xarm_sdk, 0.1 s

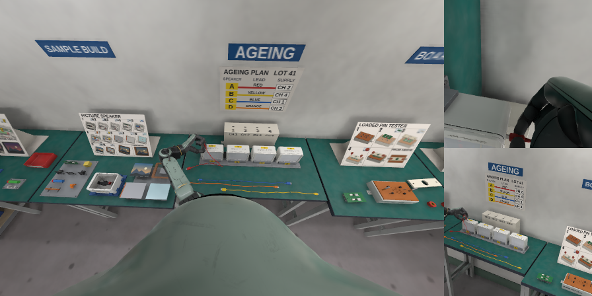R 662 86 912, 3 -90 -43, 98 -5 18, 0, tips 22 42 128, 25 64 131, 9 54 75, -13 51 67. Base. Camera 101 -1 1676, 58 -1 -81, -2 -100 0
arm.set_servo_cartesian([662.4, 86.1, 911.7, 156.7, 62.2, 66.2])
arm.set_gripper_position(0)
arm.move_thumb(22.5, 41.8, 128.2)
arm.move_index(24.9, 63.5, 131.2)
arm.move_middle(8.7, 54.0, 75.2)
arm.move_ring(-13.4, 51.4, 67.3)
base.move(0.0, 0.0, 0.0)

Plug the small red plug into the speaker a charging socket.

arm.set_servo_cartesian([662.3, 85.4, 908.7, 156.8, 62.2, 64.1])
arm.set_gripper_position(2)
arm.move_thumb(26.5, 53.8, 123.2)
arm.move_index(27.9, 51.6, 124.2)
arm.move_middle(8.7, 54.0, 75.0)
